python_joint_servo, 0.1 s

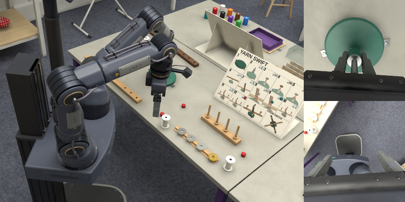R joints -23 7 12 86 -18 99 34, 355 -127 439, 0 0 -100, 0 -100 0, 110. L joints 20 45 -49 83 29 49 139, 363 584 60, 0 0 -100, -50 87 0, 31. Torso joints 593. Base. Camera 357 -1062 1260, -2 75 -66, 99 8 7
right.servo_j([-0.396, 0.123, 0.217, 1.499, -0.314, 1.723, 0.598])
right.gripper.move(0.110)
left.servo_j([0.353, 0.787, -0.864, 1.453, 0.502, 0.849, 2.420])
left.gripper.move(0.031)
torso.move(0.593)
base.move(0.000, 0.000, 0.000)

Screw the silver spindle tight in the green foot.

left.servo_j([0.412, 0.745, -0.749, 1.453, 0.382, 0.823, 1.992])
left.gripper.move(0.000)
